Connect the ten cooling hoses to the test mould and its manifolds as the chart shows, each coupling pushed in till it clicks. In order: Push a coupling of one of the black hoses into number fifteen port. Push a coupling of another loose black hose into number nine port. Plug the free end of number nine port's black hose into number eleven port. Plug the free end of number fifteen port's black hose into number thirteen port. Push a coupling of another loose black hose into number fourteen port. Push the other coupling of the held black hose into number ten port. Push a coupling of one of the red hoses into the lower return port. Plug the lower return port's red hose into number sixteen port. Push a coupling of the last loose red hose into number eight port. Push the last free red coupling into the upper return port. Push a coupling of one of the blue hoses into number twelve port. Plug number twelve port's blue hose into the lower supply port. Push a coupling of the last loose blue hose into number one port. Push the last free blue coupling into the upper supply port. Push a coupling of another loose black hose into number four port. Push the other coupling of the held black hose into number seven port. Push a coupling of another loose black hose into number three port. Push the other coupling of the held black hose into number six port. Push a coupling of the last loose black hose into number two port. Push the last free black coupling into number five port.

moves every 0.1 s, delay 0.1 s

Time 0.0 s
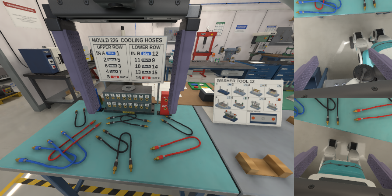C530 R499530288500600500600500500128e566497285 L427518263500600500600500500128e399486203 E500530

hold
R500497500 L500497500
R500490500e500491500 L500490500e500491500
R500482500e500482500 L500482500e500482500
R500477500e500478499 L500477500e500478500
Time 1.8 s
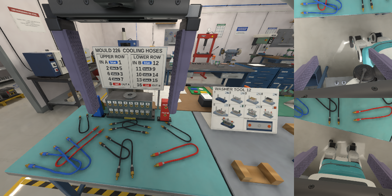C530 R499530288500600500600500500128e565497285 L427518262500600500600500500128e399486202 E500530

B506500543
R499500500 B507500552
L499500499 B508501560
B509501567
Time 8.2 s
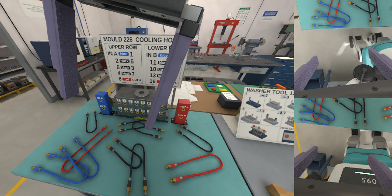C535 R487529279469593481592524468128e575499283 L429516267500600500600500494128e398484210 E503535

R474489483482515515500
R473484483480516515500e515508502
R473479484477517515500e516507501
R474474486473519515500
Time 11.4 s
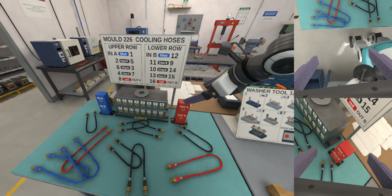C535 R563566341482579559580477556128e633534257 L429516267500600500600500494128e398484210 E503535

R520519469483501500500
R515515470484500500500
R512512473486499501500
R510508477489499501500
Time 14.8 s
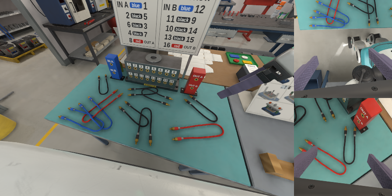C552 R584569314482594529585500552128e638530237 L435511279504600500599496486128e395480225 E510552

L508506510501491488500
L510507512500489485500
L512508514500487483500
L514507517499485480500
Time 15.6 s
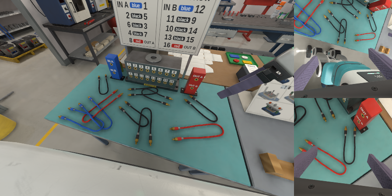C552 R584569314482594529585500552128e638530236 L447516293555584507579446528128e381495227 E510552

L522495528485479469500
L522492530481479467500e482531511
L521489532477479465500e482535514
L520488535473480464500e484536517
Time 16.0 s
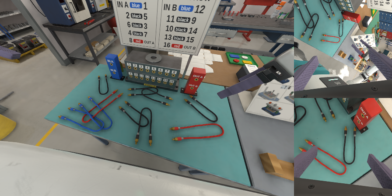C552 R584569314482594529585500552128e638530236 L457513305585551513532430564128e373508232 E510552

L519489537468481464500e487536520
L518492540463483464500e490537523
L518497542459486464500e493537526
L519503543455489464500e496536529
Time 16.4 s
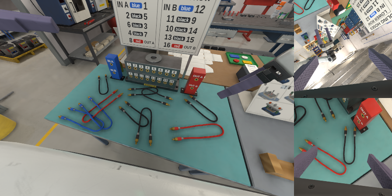C552 R584569314482594529585500552128e638530237 L465509322597509523481471594128e369524243 E510552

L523511543451491465500
L528522542448494468500
Re499500500 L534534538445496471500e507532537
L541544531443497474500e511527538
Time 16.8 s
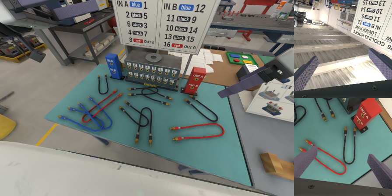C552 R584569314482594529585500552128e638530237 L476516341591484538477555580128e370539258 E510552

L548552523442498477500
L550559515441498480500
L546561508441496484500
L538559503443493487500
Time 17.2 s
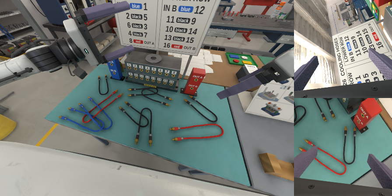C552 R584570314482594529585500552128e638531237 L497540350585495552504600504128e378548275 E510552

L527554502446490490500e519500530
L517548503450487491500e518492527
L507540504454483492500e516488523
L499535504457480494500e516487520
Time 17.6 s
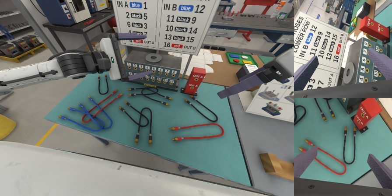C552 R584569314482594529585500552128e638531237 L508562352578526557525571434128e386546287 E510552

L493530504460477495500e514485518
L488525502463475495500e514483516
L484522500466473495500e512483513
Re500496499 L482517498470472496500e512482512
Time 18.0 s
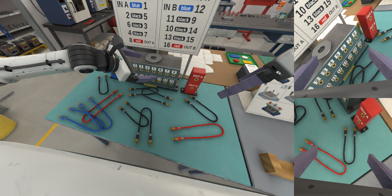C552 R584569314482594529585500552128e638530237 L504575353560555558557522421128e392539294 E510552

L479515495473472498500e512480510
L477512493475472499500e512481509
L477508492478471500500e511481508
L476505490481472500500e511481506
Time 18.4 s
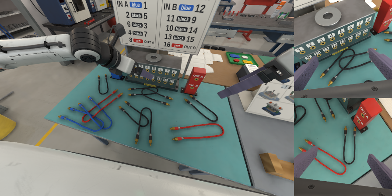C552 R584569314482594529585500552128e638531237 L495581350538576553586492450128e396531298 E510552

L476503488484473501500
L476500487486474502500e509482504
L476498486488475503500
L477496486490477504500e509483502
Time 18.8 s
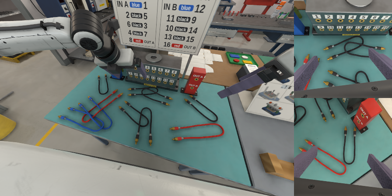C552 R584569314482594529585500552128e638530237 L484582345516588545599486491128e400524299 E510552

L479496487492479504500
L481494488494480504500e507485501
L482494488495482504500
L484494489496484504500
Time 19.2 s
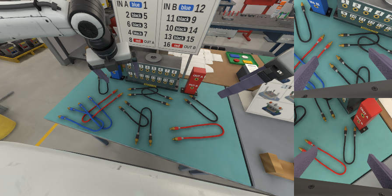C552 R584569314482594529585500552128e638530237 L475579339498593537597492525128e403518299 E510552

L486494491497487503500e505490500
L489494492498489503500
L491495493498491503500
L493496495499494502500
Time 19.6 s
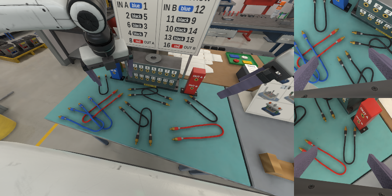C552 R584569314482594529585500552128e638530237 L469577335487594532590498543128e404515299 E510552

L496497498499496501500
L498499498
hold
hold
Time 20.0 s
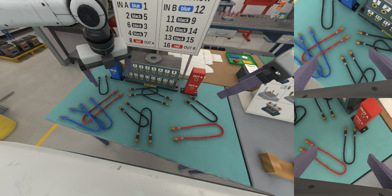C552 R584569314482594529585500552128e638530237 L467576333484594530588500548128e405514299 E510552

hold
L502501501500502500493
L504503501500504500487
L507505500500508500500
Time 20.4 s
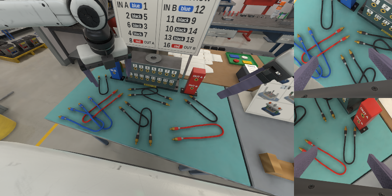C552 R584569314482594529585500552128e638530237 L468577334485594530589500545128e405515300 E510552

L511507500500513500480e501501500
L514509501500516500500
L515509501500517500493
L516510501500518500500
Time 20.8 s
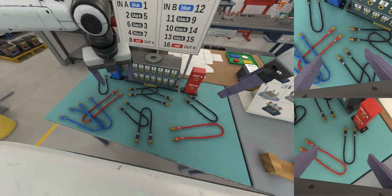C552 R584569314482594529585500552128e638530237 L474580334491594533597500524101e405515300 E510552

L516511501499518500493
L516511501499518500500
L515510501500518499494
L515510501500518499500
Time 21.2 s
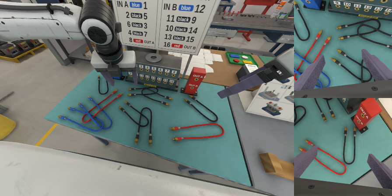C552 R584569314482594529585500552128e638530237 L481585334501594533600500496088e406519302 E510552

L516510502500518500493e502504503
L517510502500518500500
L516510502500518500493
L516510502499518500500
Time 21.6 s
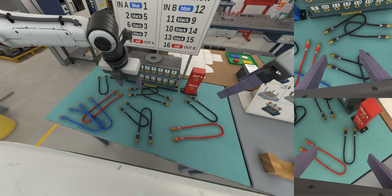C552 R584569314482594529585500552128e638530237 L488590335510594531595501469074e407522303 E510552

L516510502499518500494
L516510503500518500500
L516510502500518500493
L516510502500517500500
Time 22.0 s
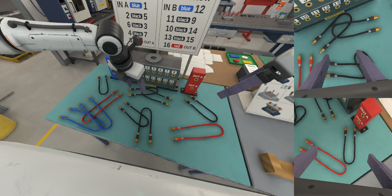C552 R584569314482594529585500552128e638530237 L495594336517595527583501444061e410525305 E510552

L516511502500517500493e506504504
L516511502500518500500
L516510501500518500493
L516510501500518500500
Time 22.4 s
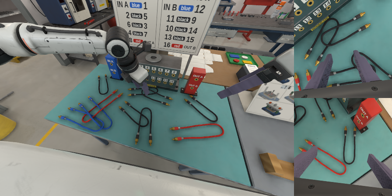C552 R584569314482594529585500552128e638530237 L502599337523595521565501424047e413528307 E510552

L516510501500518500494
L516511501499518500500
L516511501500518500493
L516510501500518500500
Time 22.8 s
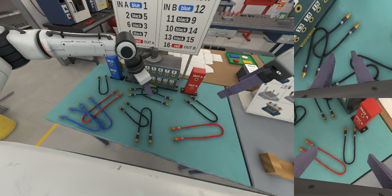C552 R584569314482594529585500552128e638530237 L509604337528595513541500409034e418532310 E510552

L516509501500518500500
L515510502500518500500e515505505
L514510502500518500500
L515510502500518500500
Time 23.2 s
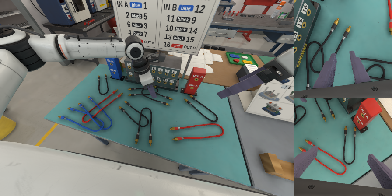C552 R584569314482594529585500552128e638530237 L516608338530595504514500401034e425534312 E510552

L515510502501517500500
L515510501501517500500
L516510501500518500500
L516510501500518500500
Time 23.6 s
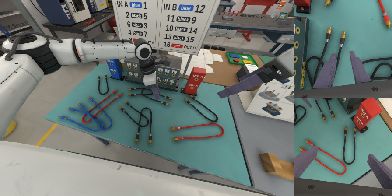C552 R584569314482594529585500552128e638530237 L523612339529595496487500401034e434539314 E510552

L516510501501518500500
L514509501501516500500
L511507502500513500500
L508505502500509500500
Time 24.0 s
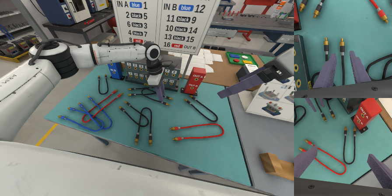C552 R584569314482594529585500552128e638530237 L529616339527596489463500407034e443543315 E510552

L505503500501505500500
L502501500501502500500
hold
L500500500500500500500
hold
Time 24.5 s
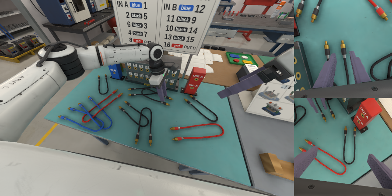C552 R584569314482594529585500552128e638530237 L530617339527596488459500409034e445544315 E510552

L501501500
L501505499e502499500
L502510498
L505517497500501500500
L506523497
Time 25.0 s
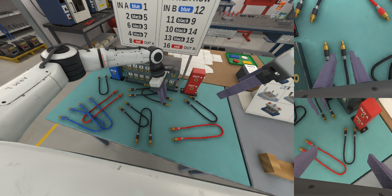C552 R584570314482594529585500552128e638531237 L531622339527596488458500409034e447546315 E510552

L505519498500501500500
L503512497
L502505498
hold
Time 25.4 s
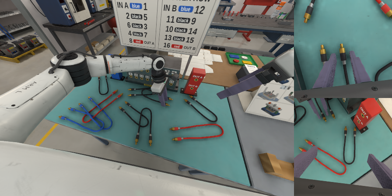C552 R584570314482594529585500552128e638531237 L533628338526596487457500410034e449550314 E510552

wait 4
L500501501
L500502501
L500502500
L500502500
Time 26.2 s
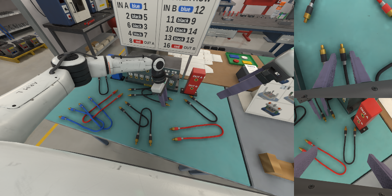C552 R584570314482594529585500552128e638531237 L533629338526596487457500410034e449550314 E510552

L500502500
L500502500
L500502500
L500503499
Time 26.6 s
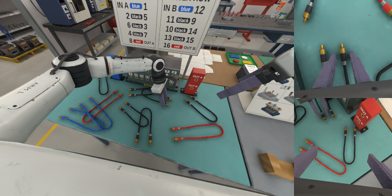C552 R584570314482594529585500552128e638531237 L533629338526596487457500410034e449550314 E510552

hold
L500502500
hold
L500501500
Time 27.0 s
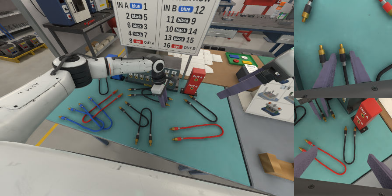C552 R584570314482594529585500552128e638531237 L533630338526596488457500410034e449551314 E510552

L500501500
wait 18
L500501500500500500466
hold
hold
hold
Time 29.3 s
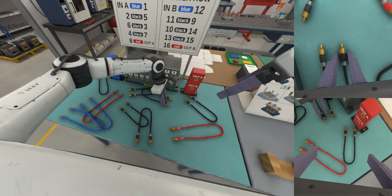C552 R584570314482594529585500552128e638531237 L533630338527596488457500409015e449551314 E510552

hold
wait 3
L500496500
L500491500500499500500
L500484499501497500500
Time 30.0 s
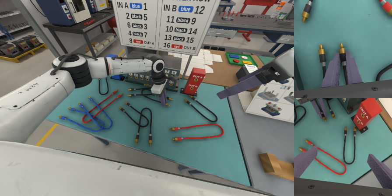C552 R584570314482594529585500552128e638531236 L533629338527596488458500409015e448550314 E510552

L499480498500495500500e494485503
L498479496500492500500
L498480496500488500500
L498482495499485500500
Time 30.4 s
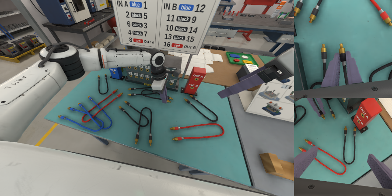C552 R584568314482594529585500552128e638530237 L532619336528596492470501405015e444542315 E510552

L499485495499484500500
L500485496500483500500
L499485496500483500500
L498486496500483500500
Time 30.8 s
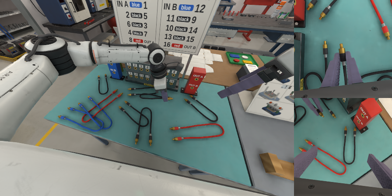C552 R584568314482594529585500552128e638530237 L532612334529596499495501400015e440538315 E510552

L497486496499483500500
L498485496499483500500e496484499
L498485495500483500500
L498485495500483501500
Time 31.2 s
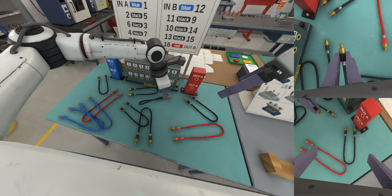C552 R584569314482594529585500552128e638530237 L531606332529596507521501402015e438531314 E510552

L497485495500483501500
L498487495500485500500
L498489497500487500500
L499492498499491500500
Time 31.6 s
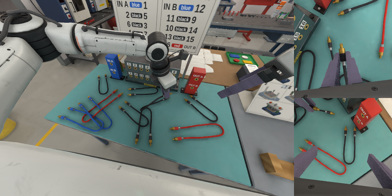C552 R584569314482594529585500552128e638530237 L530600330526596514543501410015e438527314 E510552

L500495498500495500500
L500498499500498500500
hold
L500500500
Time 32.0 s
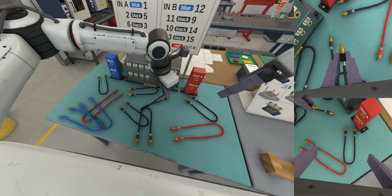C552 R584569314482594529585500552128e638530237 L530598330525596514548501412015e438526314 E510552

hold
hold
hold
hold
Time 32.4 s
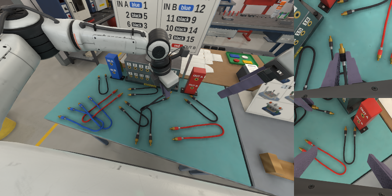C552 R584569314482594529585500552128e638530237 L530599330525596514547501412015e438526314 E510552

hold
hold
hold
hold
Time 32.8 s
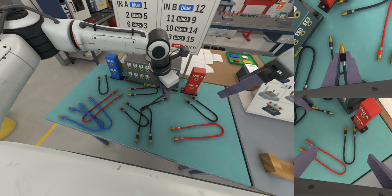C552 R584569314482594529585500552128e638530237 L530599330525596514547501412015e438526314 E510552

hold
hold
hold
hold
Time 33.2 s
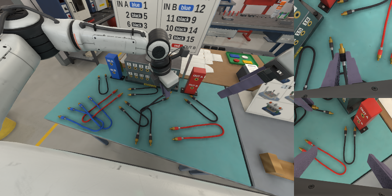C552 R584569314482594529585500552128e638530237 L530599330525596514547501412015e438526314 E510552

hold
hold
hold
hold
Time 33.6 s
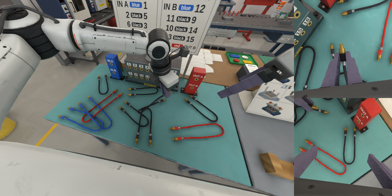C552 R584569314482594529585500552128e638530237 L530599330525596514547501412015e438526314 E510552

hold
L500501502500498500500
L499502504500495500500
L499505506500492500500
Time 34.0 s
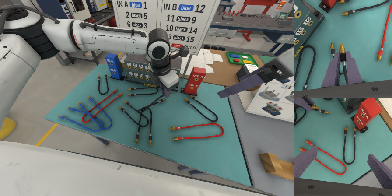C552 R584569314482594529585500552128e638530237 L529599331525596515551501414015e439526314 E510552

L499507509500489500500
L499508511500487500500
L499508511500485500500
L499509512501484500500
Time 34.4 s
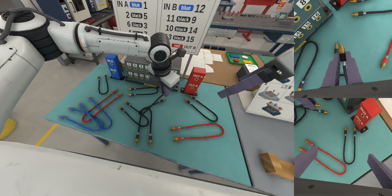C552 R584569314482594529585500552128e638530237 L529602335521596520566500425015e441527314 E510552

L499509512501484500500e509500501
L500509513500484500500
L500510512500484499500
L499511511500484500500
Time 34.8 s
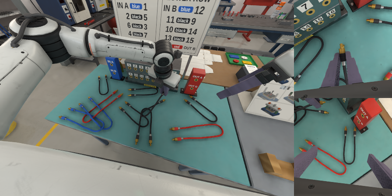C552 R583570314482594529585500552128e638531237 L529608340516596524583500444015e445530315 E510552

L499509513500484500500
L499509513500485500500
L500509514501486500500e512502499
L502508518501489500500
